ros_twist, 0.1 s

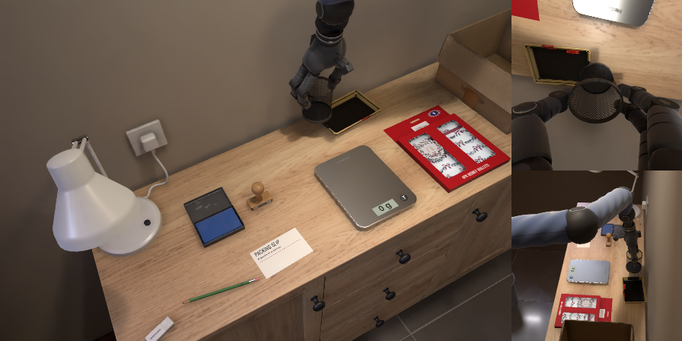R 883 -496 145, 15 -11 -98, 62 78 1, 71, tips 0 -50 176, 15 43 178, -15 42 178. Camera 701 352 872, 27 -58 -77, -94 -31 -9

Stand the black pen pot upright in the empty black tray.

twist: {linear: {x: -0.148, y: -0.156, z: -0.013}, angular: {x: 0.00, y: 0.00, z: 0.00}}
gripper: {position: 0.056}
thumb: {thumb_x: 0.000, thumb_y: 0.000, thumb_z: 0.000}
index: {index_x: 0.000, index_y: 0.000, index_z: 0.000}
middle: {middle_x: 0.000, middle_y: 0.000, middle_z: 0.000}
